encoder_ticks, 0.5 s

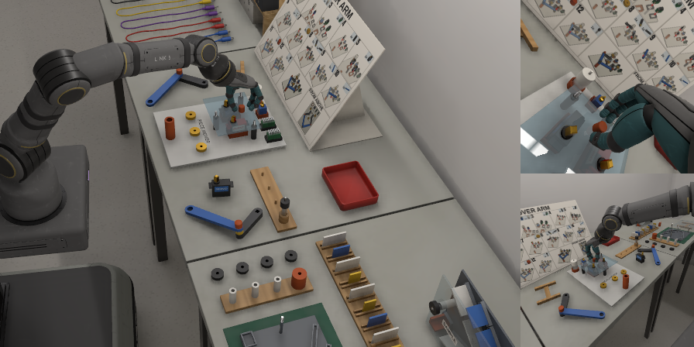R joints 35 27 61 94 -44 39 31, 561 122 65, 0 0 -100, 98 18 0, 25, tips 13 21 104, 18 58 105, 4 59 105. Torso joints 347. Camera 353 -1159 1134, 14 69 -71, 99 -16 4
2449,2359,2743,3121,1547,2497,2405,25,13,21,104,18,58,105,4,59,105,347

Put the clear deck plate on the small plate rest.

2450,2360,2743,3121,1548,2497,2403,1,14,38,100,17,47,103,3,54,104,347
